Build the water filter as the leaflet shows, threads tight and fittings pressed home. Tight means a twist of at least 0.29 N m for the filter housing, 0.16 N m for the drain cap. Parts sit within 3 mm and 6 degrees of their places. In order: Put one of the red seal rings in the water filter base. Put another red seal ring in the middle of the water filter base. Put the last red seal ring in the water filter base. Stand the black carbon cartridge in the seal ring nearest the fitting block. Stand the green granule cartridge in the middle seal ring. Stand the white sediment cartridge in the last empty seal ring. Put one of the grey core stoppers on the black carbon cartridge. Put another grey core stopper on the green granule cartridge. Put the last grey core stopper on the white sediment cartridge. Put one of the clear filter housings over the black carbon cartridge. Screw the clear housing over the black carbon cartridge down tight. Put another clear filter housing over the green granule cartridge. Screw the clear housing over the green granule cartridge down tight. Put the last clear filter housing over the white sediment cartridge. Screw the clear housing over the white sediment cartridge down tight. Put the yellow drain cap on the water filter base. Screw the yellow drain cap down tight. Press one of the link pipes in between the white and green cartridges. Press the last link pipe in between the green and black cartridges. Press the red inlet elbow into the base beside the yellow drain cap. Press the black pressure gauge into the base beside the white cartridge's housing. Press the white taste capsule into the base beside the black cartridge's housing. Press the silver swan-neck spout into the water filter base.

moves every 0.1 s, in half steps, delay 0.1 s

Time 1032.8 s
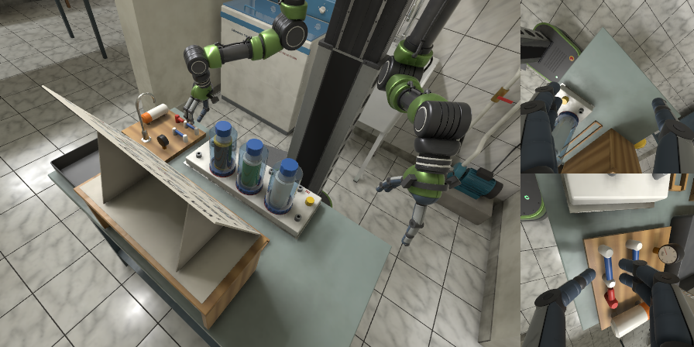C549 R455668460476591467446459427032t500475646i512524647m488524647e538587494 L599623335500600500504500400126t500575645i512427647m488427647e618587434

R484526497
R491526495
R493522493
R497518494
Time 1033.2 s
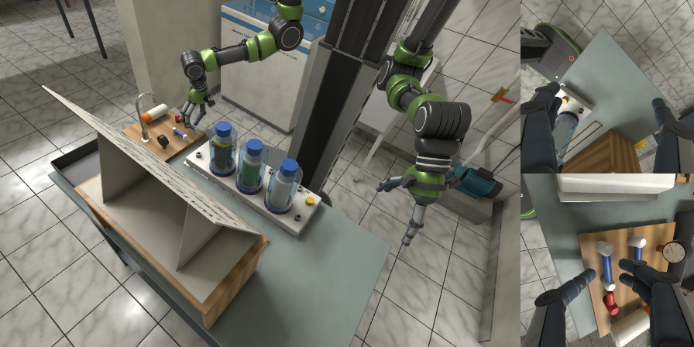C549 R452673459475591466446458427032t500475646i512524647m488524647e534588492 L599623335500600500504500400126t500575645i512427647m488427647e618587434

hold
hold
hold
R501500501
hold
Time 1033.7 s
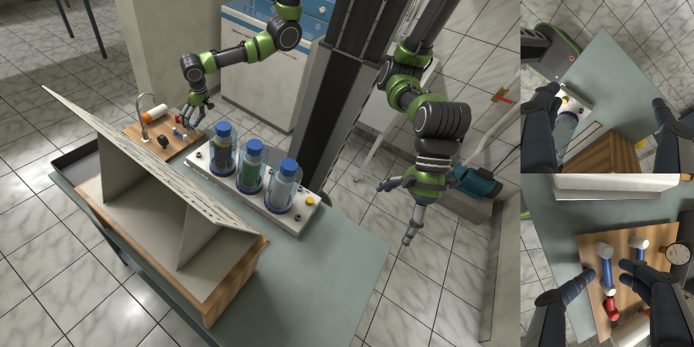C549 R452674458475591466446458427032t500475646i512524647m488524647e533588492 L599623335500600500504500400126t500575645i512427647m488427647e618587434

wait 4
R503500500
hold
hold
hold
Rt500505500i500495500m500496500
Rt500506500m500495500
Rt500506500i500495500m500495500
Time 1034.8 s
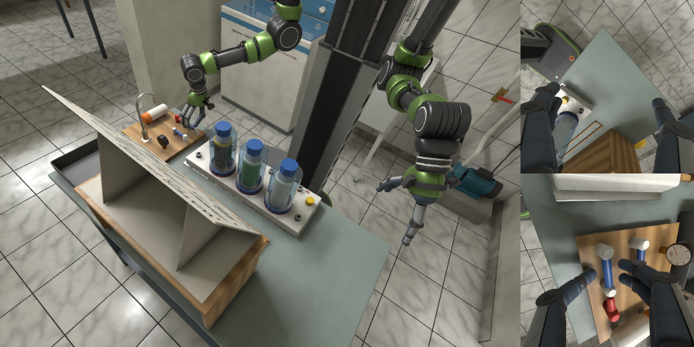C549 R452675458475591466446458427028t500477646i512522647m488522647e533588492 L599623335500600500504500400126t500575645i512427647m488427647e618587434

Rt500506500i500495500m500495500
Rt500506500i500495500m500495500
Rt500506500i500495500m500495500
Rt500506500i500494500m500495500
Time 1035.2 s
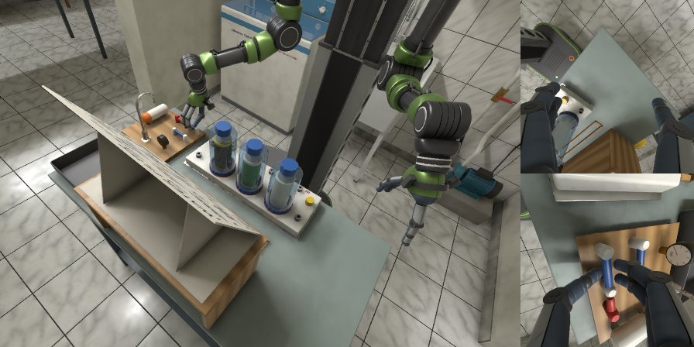C549 R452675458475591466446458427015t500485646i512516647m488517647e533588492 L599623335500600500504500400126t500575645i512427647m488427647e618587434

Rt500501500i500494500m500495500
Rt500505498i500496499m500497499
Rt500513494i500491496m500491496
Rt500521489i500486493m500486493
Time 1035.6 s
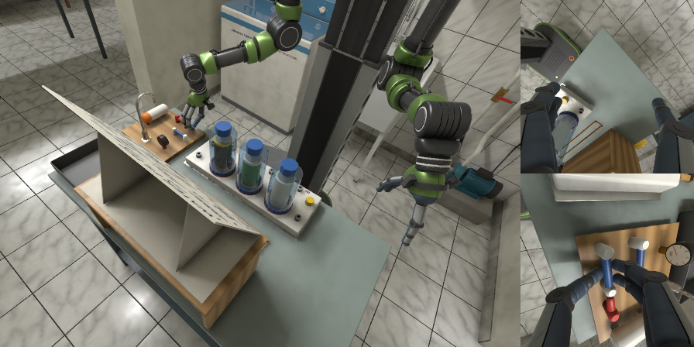C549 R452674458475591466446458427010t500486646i512514647m488514647e533588492 L599623335500600500504500400126t500575645i512427647m488427647e618587434

Rt500522488i500485492m500485493
Ri500485493m500485494
Rt500520490
hold
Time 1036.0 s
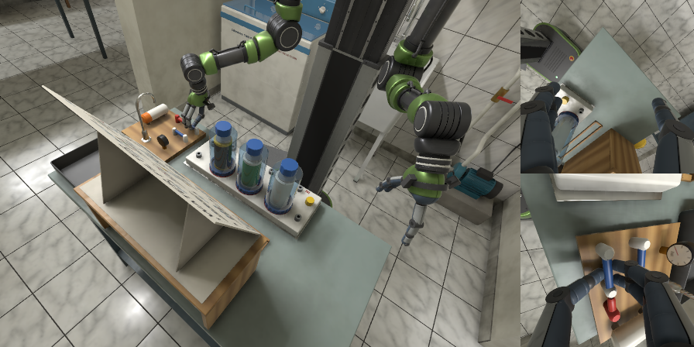C549 R452675458475591466446458427007t500489645i512513646m488513646e533588492 L599623335500600500504500400126t500575645i512427647m488427647e618587434

hold
R500494500
R500492500
R500484500
R501480501
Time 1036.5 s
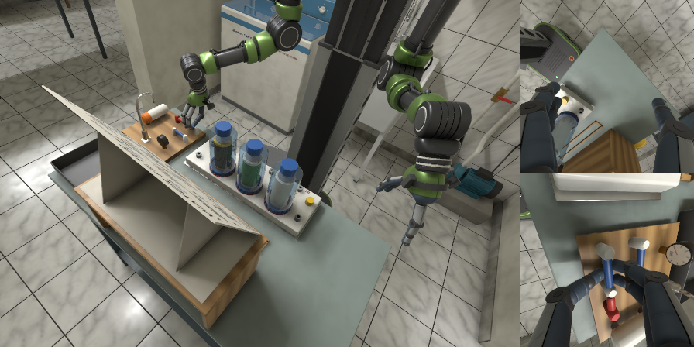C549 R452674458475591466446458427007t500489645i512513646m488513646e533588492 L599623335500600500504500400126t500575645i512427647m488427647e618587434

R500474500
R500472500
R500470500
R501472501
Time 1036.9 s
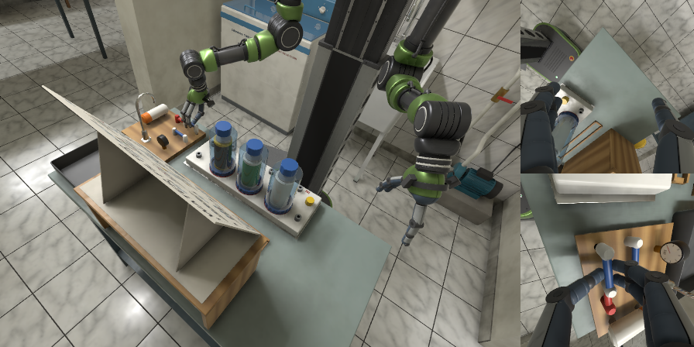C549 R452671458475591466446458427007t500489645i512513646m488513646e534588492 L599623335500600500504500400126t500575645i512427647m488427647e618587434

R501476501
R500482503
hold
hold
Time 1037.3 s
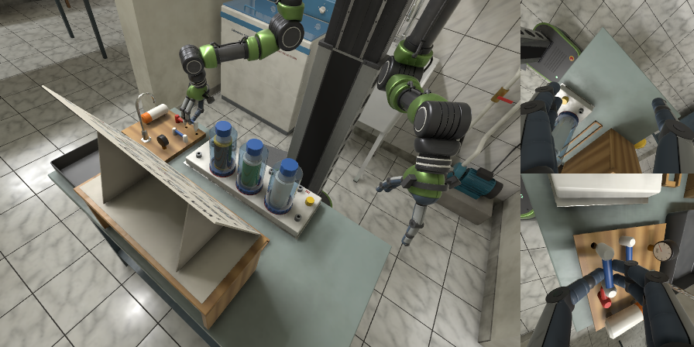C549 R452667458475591466446458427007t500489645i512513646m488513646e535588492 L599623335500600500504500400126t500575645i512427647m488427647e618587434

hold
hold
R508494497
R517488493
R532478486503500500500
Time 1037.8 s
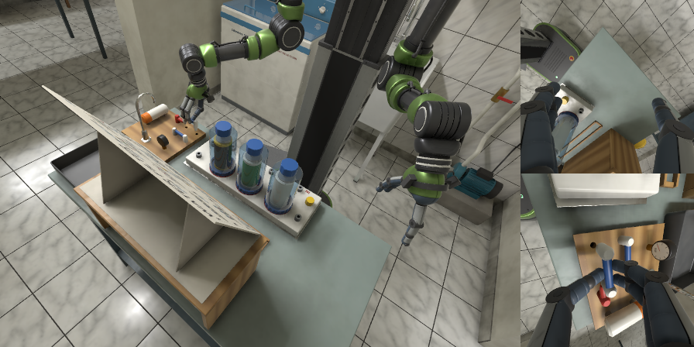C549 R452666458475591466446458427007t500489645i512513646m488513646e535587493 L599623335500600500504500400126t500575645i512427647m488427647e618587434

R547470478t500519491m500484493
R564464468504500498500
R579462461504500498500
R591464453
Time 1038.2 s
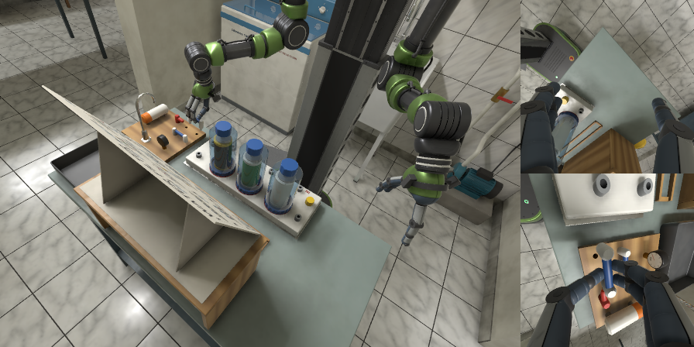C549 R459662454475591468446459427007t500488645i512513646m488513646e539587495 L599623335500600500504500400126t500575645i512427647m488427647e618587434

R599468450503500500500
R605472444501498499500
R609476442503498497500
R610482441
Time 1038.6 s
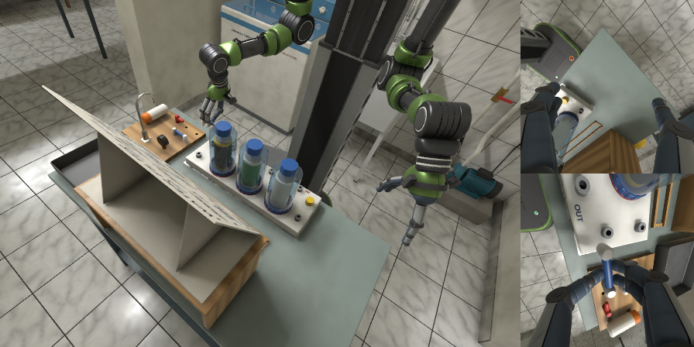C549 R474657446475592470446461426007t500488645i512513646m488513646e544585502 L599623335500600500504500400126t500575645i512427647m488427647e618587434

R610486438
R611490436
R610492435499498499500
R610494435
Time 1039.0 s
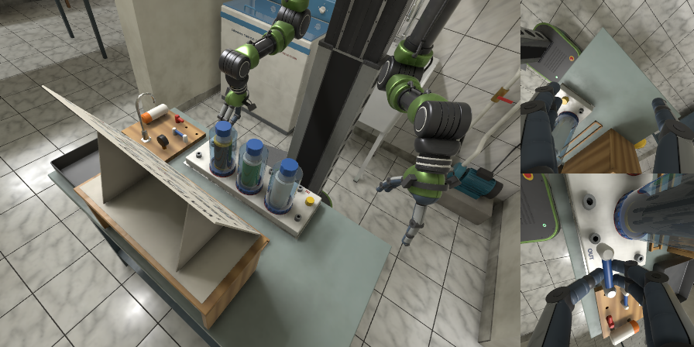C549 R491655436476593471446462425007t500488645i512512646m488512646e542584510 L599623335500600500504500400126t500575645i512427647m488427647e618587434

R610496435500496497500
R608498434
R607500432
R605504431
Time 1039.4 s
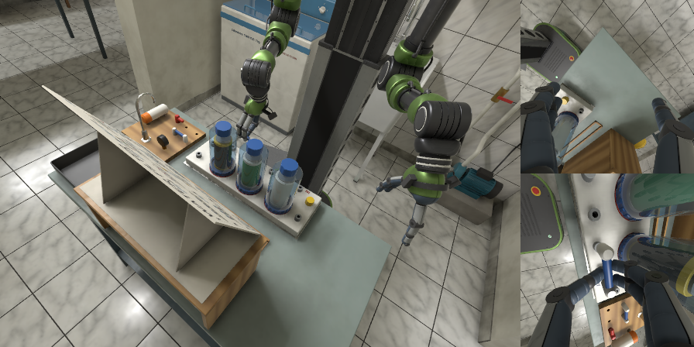C549 R508654426476593471447462424007t500488645i512512646m488512646e534585512 L599623335500600500504500400126t500575645i512427647m488427647e618587434

R604506430
R599510433
R590512436500500497500
R578514441
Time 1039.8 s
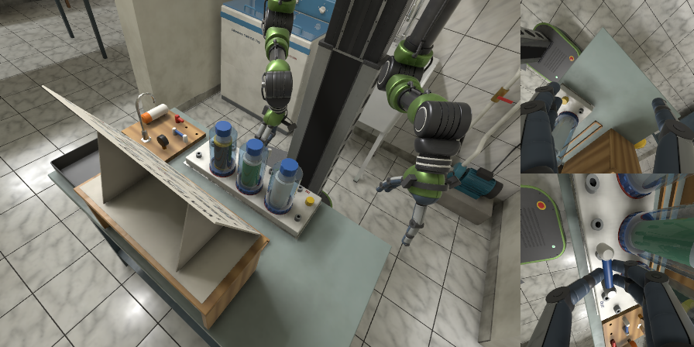C549 R524655415476593471447463424007t500489645i512512646m488512646e528587505 L599623335500600500504500400126t500575645i512427647m488427647e618587434

R565514446503500497500
R553514453
R545514459503500497500
R535512467503500497500
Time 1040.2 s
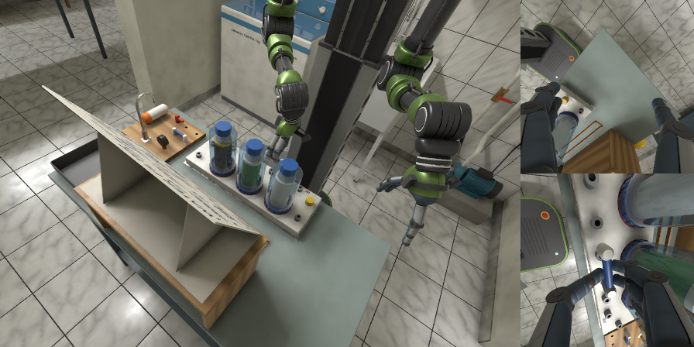C549 R534658406477593472446464424007t500489645i512512646m488512646e527588494 L599623335500600500504500400126t500575645i512427647m488427647e618587434

R528512472
R522508479
R516506485500500497500
hold
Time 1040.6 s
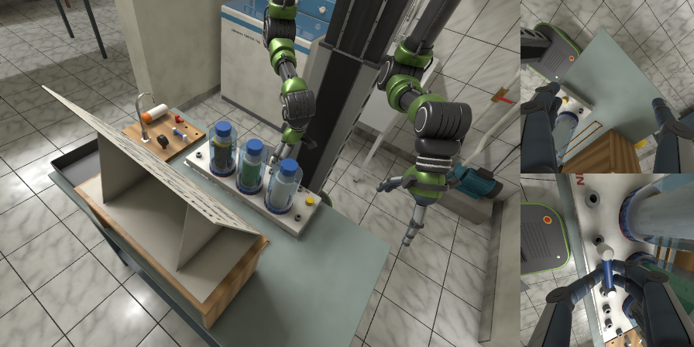C549 R538660402478594473446465423007t500489645i512512646m488512646e528588488 L599623335500600500504500400126t500575645i512427647m488427647e618587434

hold
R501500501
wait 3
R499500501501500499500
R500500500503500497500
